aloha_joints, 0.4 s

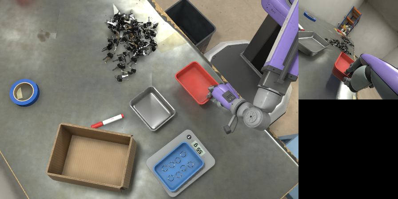R joints -28 68 32 -47 -99 124, 481 50 76, -1 -32 -95, -2 -95 32, 0, tips 15 40 121, 23 54 121, 7 54 122, -8 28 65, -17 31 57. Torso joints 703. Camera 913 213 1196, -20 -25 -95, -80 60 1
[-0.481, 1.185, 0.032, -0.822, -1.731, 2.171, 0.00, 0.015, 0.040, 0.121, 0.023, 0.054, 0.121, 0.007, 0.054, 0.122, -0.008, 0.028, 0.065, -0.017, 0.031, 0.057, 0.703]

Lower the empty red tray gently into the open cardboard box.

[-0.459, 1.247, 0.041, -0.868, -1.721, 2.081, 0.00, 0.017, 0.053, 0.116, 0.022, 0.048, 0.119, 0.006, 0.047, 0.119, -0.008, 0.028, 0.063, -0.016, 0.031, 0.058, 0.703]
